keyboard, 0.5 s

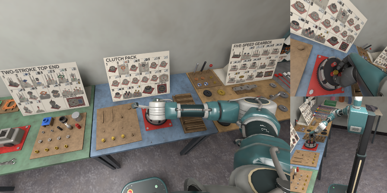R 57 623 358, 0 100 1, 21 -1 98, 9, tips 16 29 124, 15 64 125, 6 43 74, -10 40 66, -21 39 59. Base. Head -11 53. Camera 1528, 0 80 60, 100 0 0

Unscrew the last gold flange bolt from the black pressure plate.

> a1 q5 x9 thumb -1 9 1 index 1 -9 1
